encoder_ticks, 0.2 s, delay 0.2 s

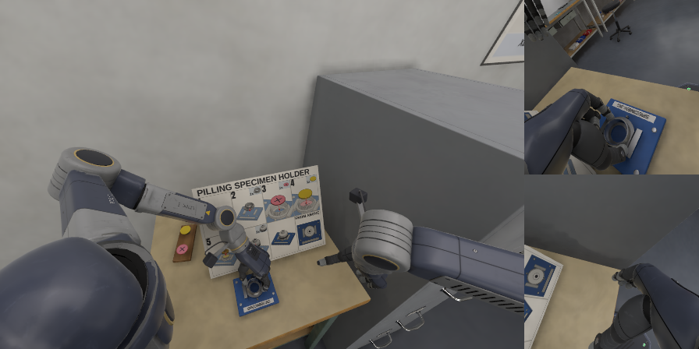R joints 21 96 -93 111 76 -90 155, 408 -18 182, 2 46 -89, 52 -76 -39, 96, tips 15 -12 123, 21 106 124, 4 106 125, -13 107 122, -28 104 102. L joints 64 91 -131 105 -48 36 106, 316 183 30, -18 -4 -98, -15 99 -1, 28, tips 17 -17 124, 16 -76 126, 6 -45 62, -10 -43 56, -22 -42 51. Torso joints 600. Base. Camera 109 43 653, 69 38 -62, 48 -88 0
2283,3145,992,3315,2913,1020,3811,96,15,-12,123,21,106,124,4,106,125,-13,107,122,-28,104,102,2777,3080,561,3247,1506,2459,3258,28,17,-17,124,16,-76,126,6,-45,62,-10,-43,56,-22,-42,51,600,0,0,2048

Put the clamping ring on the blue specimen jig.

2282,3146,992,3314,2913,1020,3811,96,15,-12,123,21,106,124,4,106,125,-13,107,122,-28,104,102,2779,3077,561,3245,1506,2459,3255,39,14,-9,124,14,-82,126,6,-44,72,-10,-40,61,-21,-39,58,600,0,0,2048
